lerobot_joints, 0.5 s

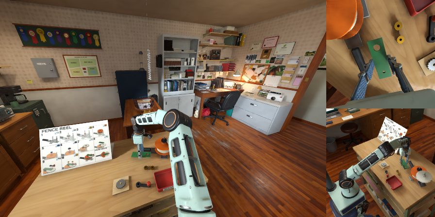R joints 24 57 43 73 -39 65 -43, 639 -1 58, -1 0 -100, -91 42 1, 47. Torso joints 330. Camera 5 98 682, 84 -37 -39, -40 -92 0
{"j1.pos": 23.8, "j2.pos": 56.8, "j3.pos": 43.1, "j4.pos": 72.7, "j5.pos": -38.9, "j6.pos": 65.4, "j7.pos": -43.1, "grip.pos": 34, "t1.pos": 329.7}

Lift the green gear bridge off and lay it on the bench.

{"j1.pos": 23.8, "j2.pos": 59.9, "j3.pos": 42.6, "j4.pos": 73.6, "j5.pos": -41.5, "j6.pos": 62.0, "j7.pos": -41.7, "grip.pos": 25, "t1.pos": 330.0}
